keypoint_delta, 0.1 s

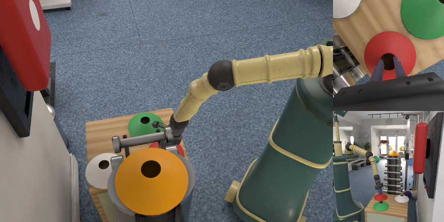R -8 1140 744, -26 97 3, 14 0 99, 28. Camera 1840, 0 76 65, 100 0 0

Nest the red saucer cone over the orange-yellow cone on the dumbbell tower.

R501494500498499495500499506
